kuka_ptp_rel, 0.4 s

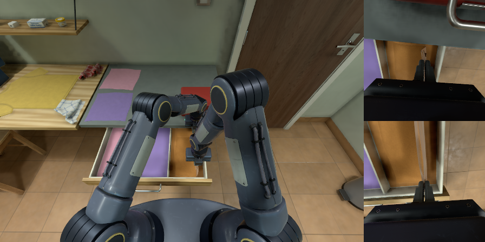R joints -35 56 -20 118 -7 15 29, 364 -74 789, 0 0 -100, 0 -100 0, 2. L joints -27 78 -2 58 -19 54 38, 558 -73 790, 0 0 -100, 0 -100 0, 3. Torso joints 529. Base. Head 0 52. Camera 49 0 1536, 61 0 -79, 0 -100 0

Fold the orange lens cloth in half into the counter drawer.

R: PTP_REL {A1 2.47, A2 1.22, A3 -0.20, A4 0.47, A5 -0.72, A6 -2.40, A7 -1.39}
R: GRIP(0.0)
L: PTP_REL {A1 -0.76, A2 2.86, A3 0.07, A4 -3.15, A5 0.24, A6 0.52, A7 0.63}
L: GRIP(0.0)
